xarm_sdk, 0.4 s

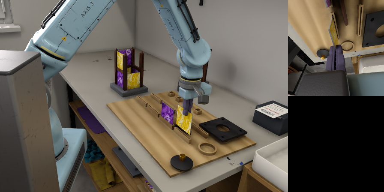R 238 -431 119, 0 0 -100, 50 -86 0, 1. Base. Camera -494 -298 504, 91 1 -42, 3 -100 3
arm.set_servo_cartesian([237.8, -430.6, 118.7, 179.9, 0.3, 30.2])
arm.set_gripper_position(12)
base.move(0.0, 0.0, 0.0)

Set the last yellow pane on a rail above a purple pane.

arm.set_servo_cartesian([244.1, -427.7, 213.8, 179.6, -0.1, 30.3])
arm.set_gripper_position(0)
base.move(0.0, -0.1, 0.0)
